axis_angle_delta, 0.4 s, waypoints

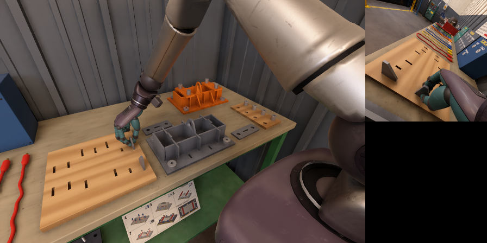R 559 202 27, -5 0 -100, -1 100 0, 2, tips 15 38 124, 24 55 125, 7 55 125, -10 40 65, -21 39 58. Base. Camera 60 273 434, 71 -42 -56, -50 -87 1

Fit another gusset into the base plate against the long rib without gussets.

position: -0.3 -0.4 3.7; rotation: 0.57 -0.80 -0.17 0.4; gripper: 0.0; thumb: 0.1 1.3 -0.5; index: -0.2 -0.7 -0.2; middle: -0.1 -0.6 -0.2; ring: 0.0 0.0 -0.4; little: 0.1 0.1 -0.4
base: 0.0 0.0 0.0
